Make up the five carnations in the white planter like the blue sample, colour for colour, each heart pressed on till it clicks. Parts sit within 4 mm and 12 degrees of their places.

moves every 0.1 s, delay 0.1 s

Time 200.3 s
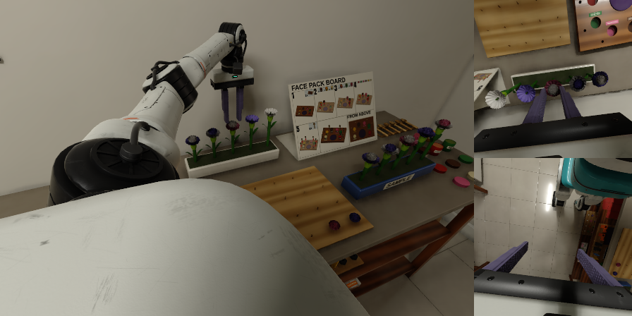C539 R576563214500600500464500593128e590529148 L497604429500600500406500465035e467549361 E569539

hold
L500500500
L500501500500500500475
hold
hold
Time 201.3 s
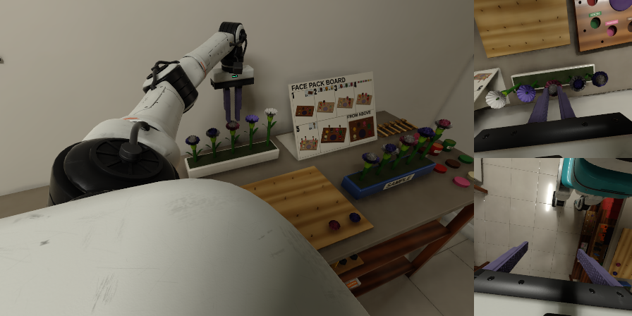C539 R576563214500600500464500593128e590529148 L497604429500600500406500465011e467549361 E569539

hold
L500502500
L500505500
L500506500
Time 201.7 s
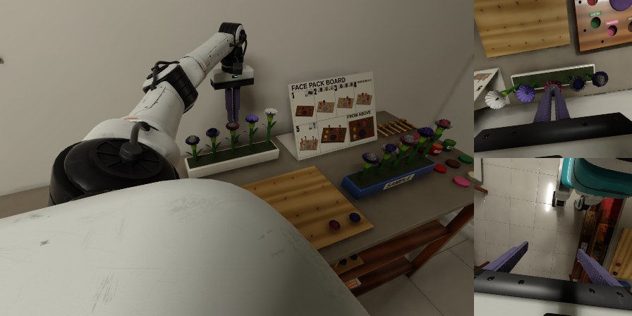C539 R576563214500600500464500593128e590529148 L497605429500600500406500465009e467549361 E569539

L500505500
L500505501
L500507501
hold
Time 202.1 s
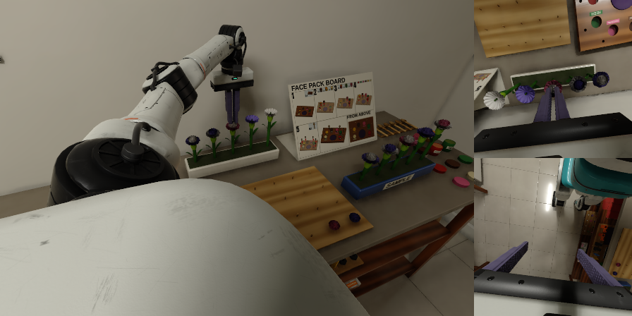C539 R576563214500600500464500593128e590529148 L496606430501600500406501465009e467549362 E569539

hold
L500495500
L503484496
L511483482500501500500
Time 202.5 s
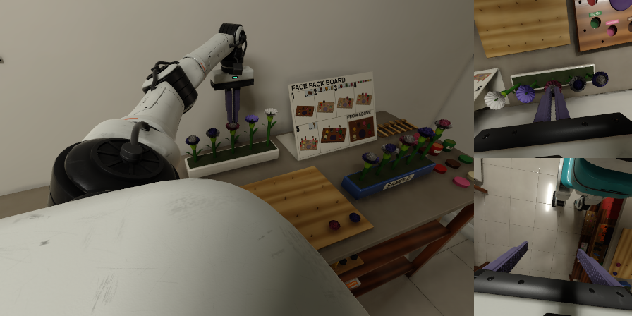C539 R576563213500600500464500593128e590529148 L497603428500600500406500465009e467548361 E569539

L520490466501502500534
L524501458500503500500
L526511455499503499500
L527515453499502499500
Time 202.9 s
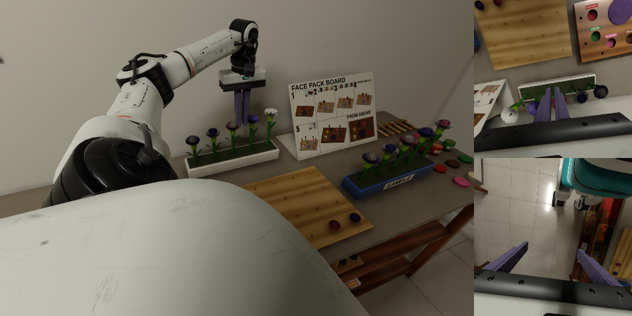C539 R576563213500600500464500593128e590529148 L507602412500600501405500469013e454544359 E569539

L527515451498502499500
L527515452498502499500
L527515453499502499500
L527514454499503499500
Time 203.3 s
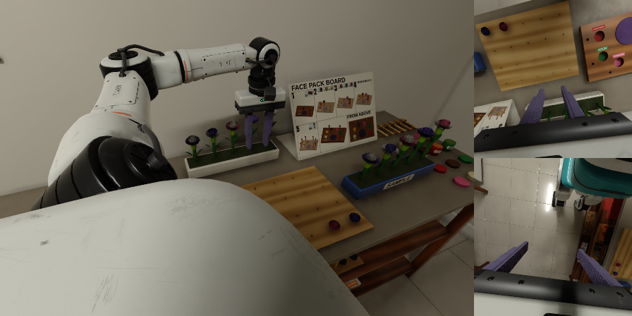C539 R576563214500600500464500593128e590529148 L517608393500600501404500471043e450542358 E569539

L527513455499503500500
L528514455499502500500
L529515455499502499500
L529515455499503499500e520521502
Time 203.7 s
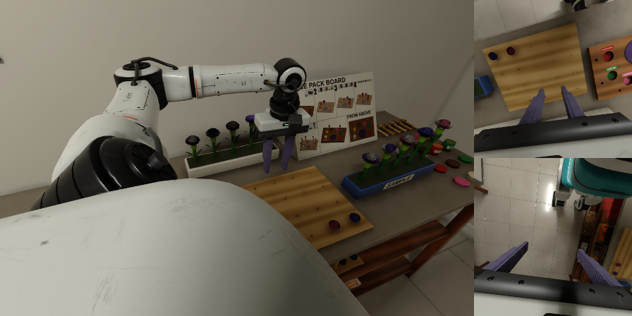C539 R576563214500600500464500593128e590529148 L529614373500600500403500475043e454547359 E569539

L527515455e525520502
L527514455500502500500e527524500
L527513455500503500500e530526498
L522511462
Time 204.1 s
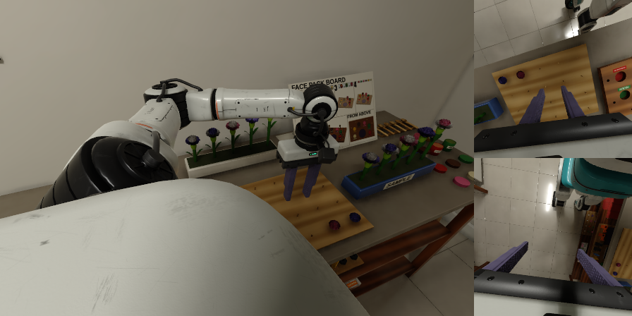C539 R576563214500600500464500593128e590529148 L543622350500600500402500479043e469560359 E569539

L517509472
L510505484499501499500
L503502494
hold
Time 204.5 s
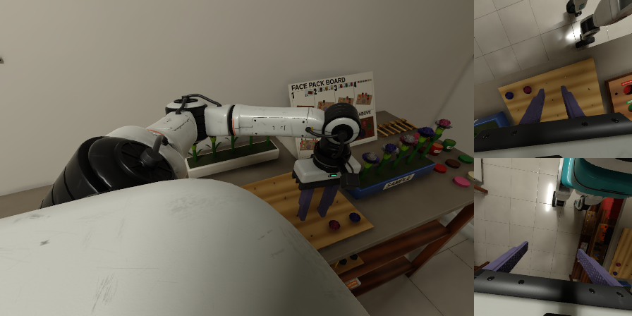C539 R576563214500600500464500593128e590529148 L548624343501600500402501481043e474564358 E569539

hold
B501500500
B507500500
B519500500
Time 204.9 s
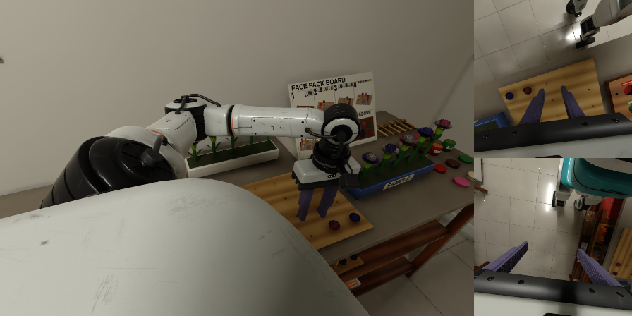C539 R576563214500600500464500593128e590529148 L548624342501600500402501481043e474564358 E569539

B533500500
B545500500
B554500499
B557500499
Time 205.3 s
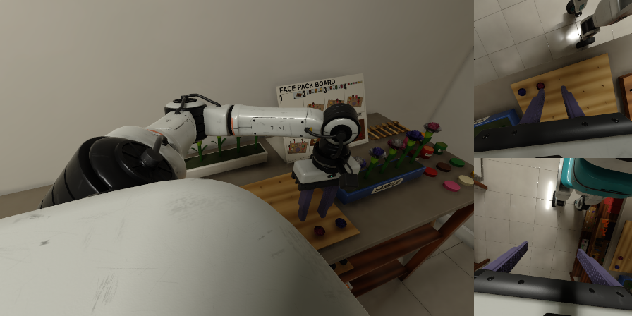C539 R576563214500600500464500593128e587529147 L548624342501600500402501481043e471564357 E569539

B554500500
B547500500
L499499500 B537500500
B524500500
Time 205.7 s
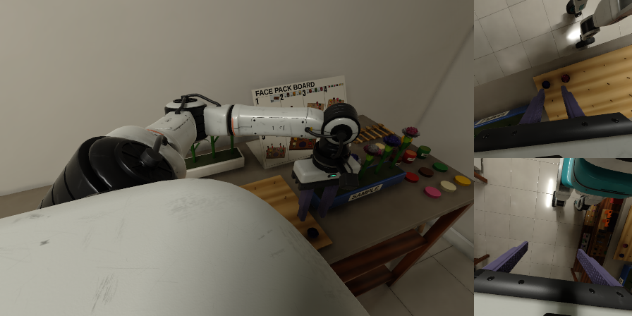C539 R576563213500600500464500593128e587529147 L547624342500600500402500481043e471564357 E569539

B510500500
hold
hold
hold
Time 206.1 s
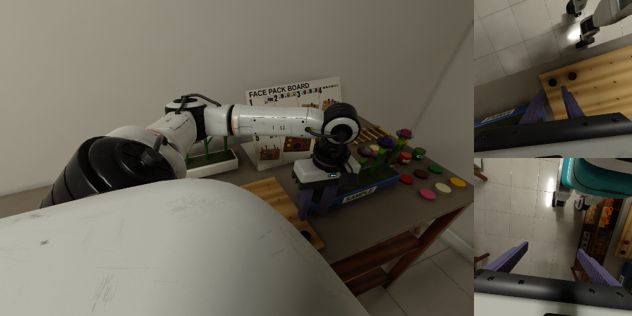C539 R576563214500600500464500593128e590529148 L548624342501600500402501481043e474564358 E569539

hold
hold
hold
L501512500
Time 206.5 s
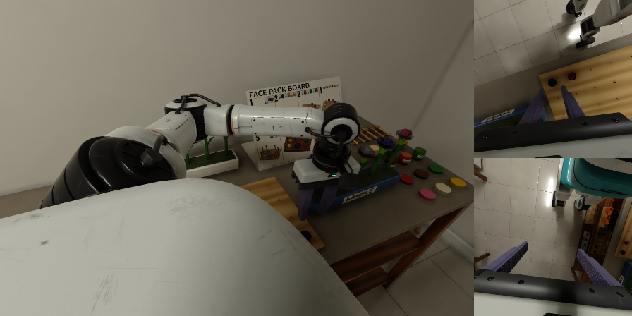C539 R576563214500600500464500593128e590529148 L548624342501600500402501481043e474564358 E569539

L502524501
L502530501
L502530501
L501523500
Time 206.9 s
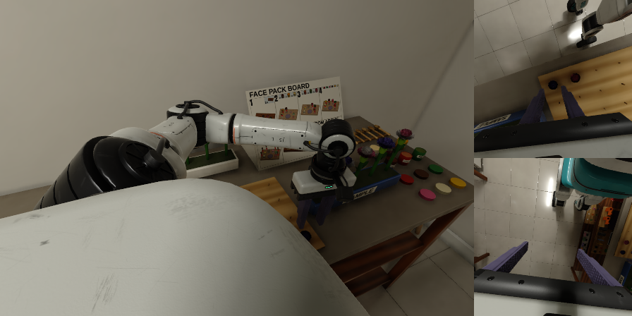C539 R576563214500600500464500593128e590529148 L548636343500600500402500481043e474568357 E569539

L501515500
L500508500
L500502500
hold
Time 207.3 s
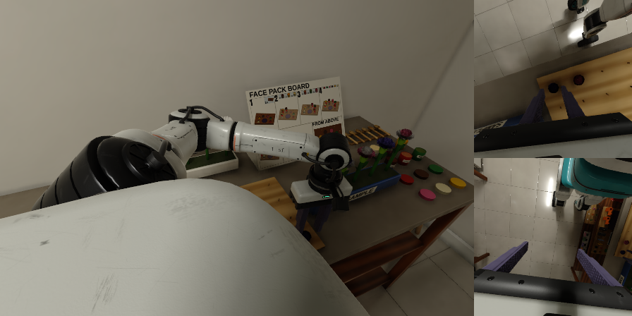C539 R576563214500600500464500593128e590529148 L549640343501600500402501481043e474569357 E569539

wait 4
L499500500
hold
hold
hold
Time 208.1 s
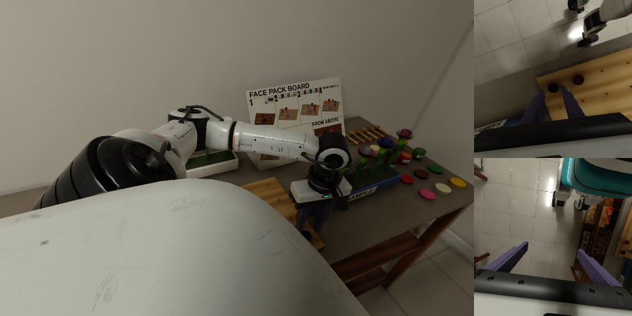C539 R576563214500600500464500593128e590529148 L548640343501600500402501481043e474569357 E569539

L500500500500497500500
L499500499500494500500
L499500499500492500500
L499500500500491501500
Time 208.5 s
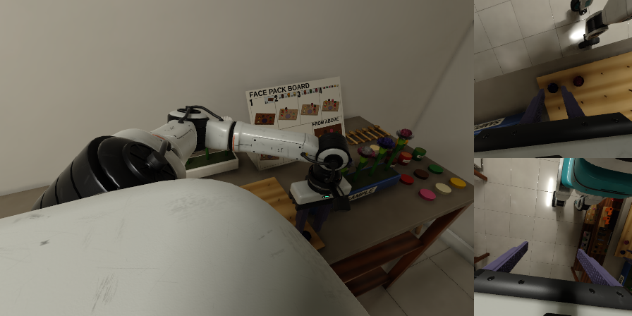C539 R576563214500600500464500593128e590529148 L548640343501600500404501473043e474569357 E569539

L500500500500492501500
L500500500500494500500
hold
L500500500500499500500
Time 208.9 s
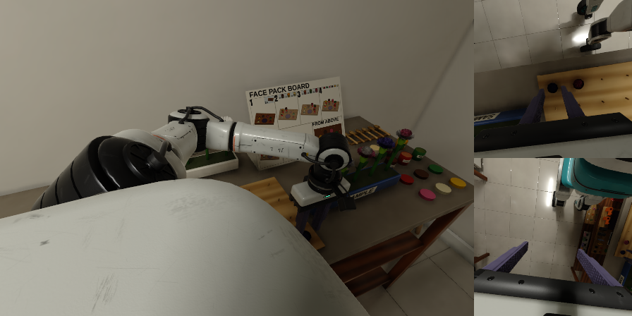C539 R576563214500600500464500593128e590529148 L548640343500600500407500464043e474570356 E569539

hold
hold
L500500500500503500500
L500500501500506500500
L500500501500508500500
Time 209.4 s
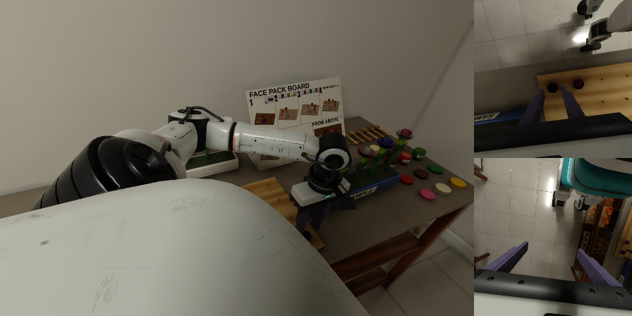C539 R576563214500600500464500593128e590529148 L548640343500600500406500467043e474569357 E569539

L501500501500510500500
L501499501500508500500
L500499500500506500500
hold
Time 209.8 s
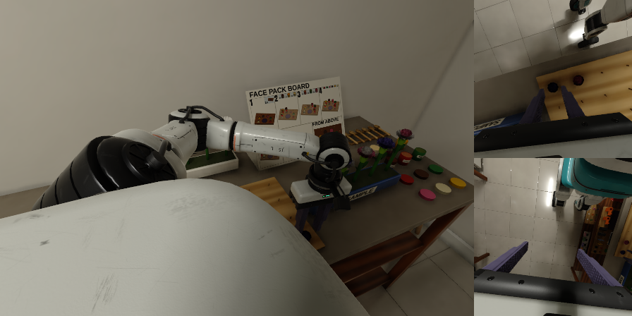C539 R576563214500600500464500593128e590529148 L548640343500600500402500478043e474569357 E569539

hold
hold
L500507500
L501514500
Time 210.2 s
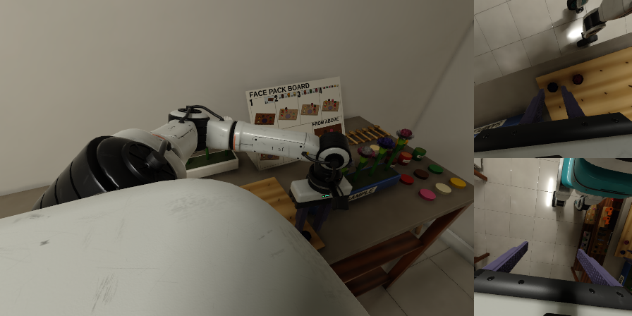C539 R576563214500600500464500593128e590529148 L548640343500600500402500481043e474569357 E569539

L500516499
L499513499
L499510500
L500508501
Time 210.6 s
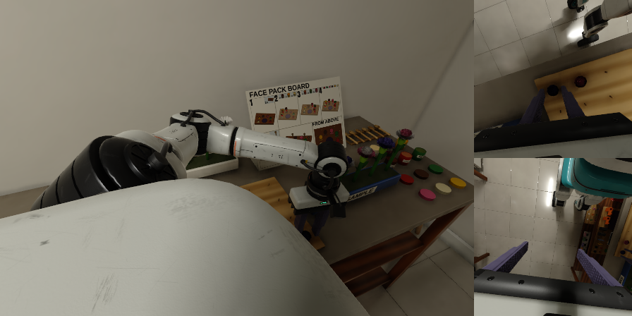C539 R576563214500600500464500593128e590529148 L548646343500600500402500481043e475571356 E569539

L500505500
hold
hold
L500499500500500500460
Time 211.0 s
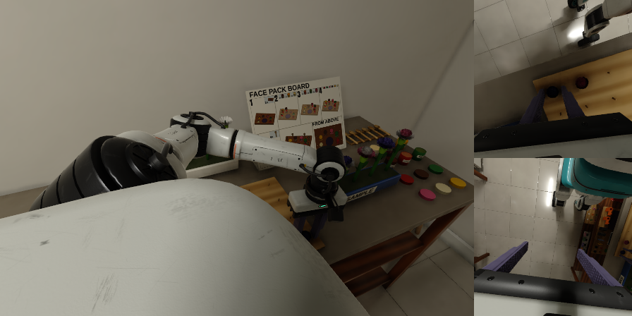C539 R576563214500600500464500593128e590529148 L548648343500600500402500481043e475572356 E569539

L500500500500500500460
L500500500500500500460
L500500500
hold
L500500500500500500471
hold
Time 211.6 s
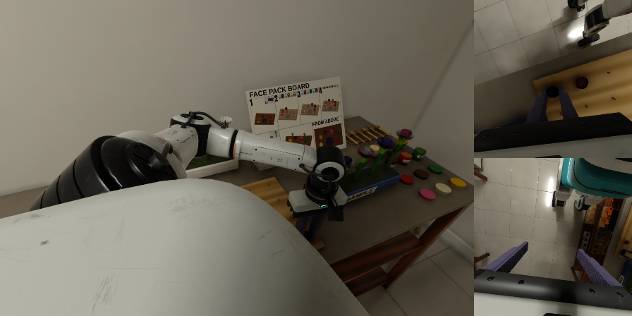C539 R576563214500600500464500593128e590529148 L548648343500600500402500481027e475572356 E569539

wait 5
L501486500
L500472501
L493463508
L485460515500499500500
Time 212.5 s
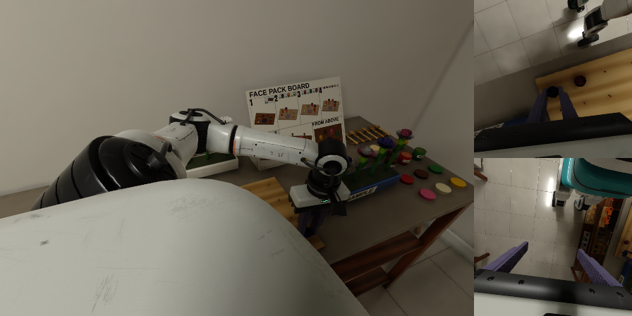C539 R576563214500600500464500593128e590529148 L548642343500600500402500481027e474570356 E569539

L477466525
L470476533499498500500
L466480535
L466480535500498500500
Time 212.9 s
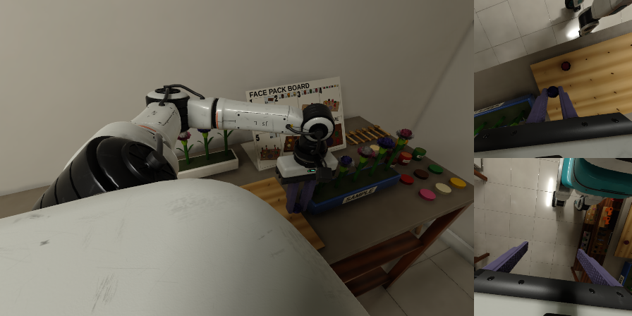C539 R576563214500600500464500593128e590529148 L538627354501600500402501479027e463557359 E569539

L466480534500498501500
L467479534500498501500
L467480534500498501500
L467480533500498501500
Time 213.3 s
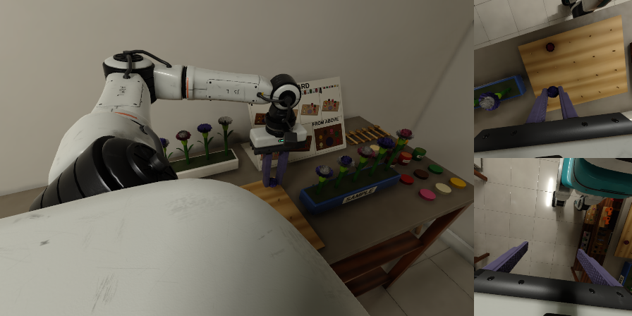C539 R576563214500600500464500593128e590529148 L523618369500600500403500476027e449541358 E569539

L466479534501498500500
L466478535501497500500
L466478534
L466479533500498500500
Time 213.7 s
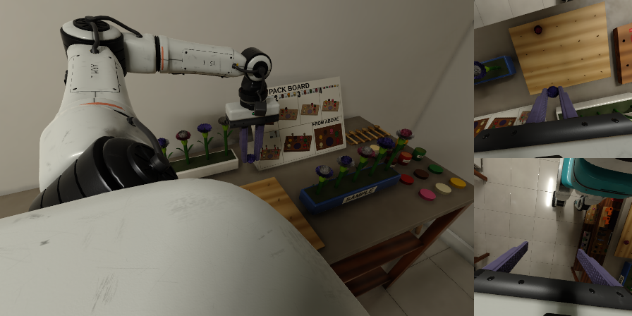C539 R576563214500600500464500593128e590529148 L506607386501600500404501472027e440526352 E569539

L466480532500498501500
L467480532500498501500
L467481534500498500500
L466483536501498500500e499504501
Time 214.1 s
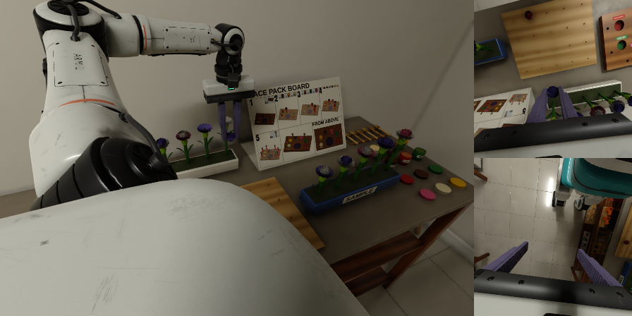C539 R576563214500600500464500593128e590529148 L491598401501600500405500469027e437522350 E569539

L464487536501497501500
L465493535
L473505527500499501500
L483515518501499501500
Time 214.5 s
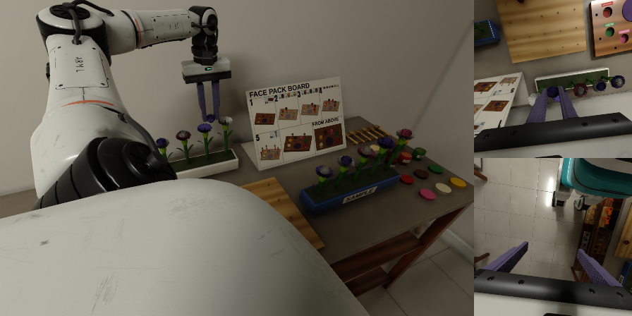C539 R576563214500600500464500593128e590529148 L476594416501600499406501466027e439526352 E569539

L492518509501499501500
L498515503
L501509500
hold
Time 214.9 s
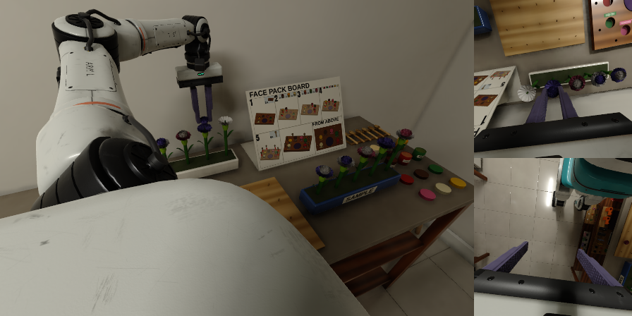C539 R576563213500600500464500593128e590529148 L473600420500600500406500465027e440528353 E569539

L500500500
hold
hold
L499501500
L498502500
